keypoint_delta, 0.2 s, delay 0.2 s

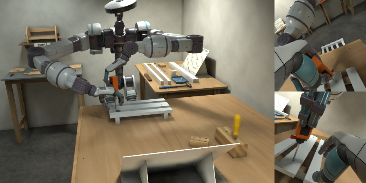R -162 580 1514, 32 91 25, 91 -37 17, 61, tips 21 17 153, 30 98 155, 6 98 155. L -163 473 1605, 1 100 3, 94 -2 35, 33, tips 34 -31 153, 28 -88 155, 6 -80 153. Base. Camera 1496, -1 31 95, 100 3 0

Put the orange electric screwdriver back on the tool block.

R468496477509486561534466519t500493500i500508500m500508500 L500505500487501494515500506t496462486i501530491m501510497 B500500500
